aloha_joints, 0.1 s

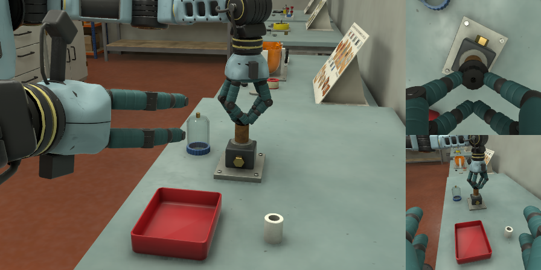R joints 57 35 -28 62 121 -92 18, 573 -168 264, -2 97 -24, 100 2 -1, 112, tips 19 -66 131, 19 66 131, -19 66 131, -19 -66 131. L joints 83 38 -78 67 -99 95 64, 587 262 126, 0 1 -100, 82 58 0, 19, tips 18 18 130, 19 -18 131, -19 -6 126, -19 6 126. Torso joints 721. Base. Camera 834 -560 410, -36 86 -35, 92 38 0
[1.447, 0.655, -1.355, 1.170, -1.724, 1.660, 1.112, 0.17, 0.018, 0.018, 0.130, 0.019, -0.018, 0.131, -0.019, -0.006, 0.126, -0.019, 0.006, 0.126, 0.994, 0.612, -0.491, 1.076, 2.112, -1.601, 0.320, 1.00, 0.019, -0.066, 0.131, 0.019, 0.066, 0.131, -0.019, 0.066, 0.131, -0.019, -0.066, 0.131, 0.721, 0.000, 0.000, 0.000]

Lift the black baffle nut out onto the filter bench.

[1.453, 0.645, -1.361, 1.121, -1.725, 1.650, 1.727, 0.04, 0.018, 0.004, 0.125, 0.019, 0.003, 0.122, -0.019, 0.001, 0.123, -0.019, -0.001, 0.123, 0.991, 0.612, -0.491, 1.074, 2.112, -1.602, 0.316, 1.00, 0.019, -0.066, 0.131, 0.019, 0.066, 0.131, -0.019, 0.066, 0.131, -0.019, -0.066, 0.131, 0.722, 0.000, 0.000, 0.000]
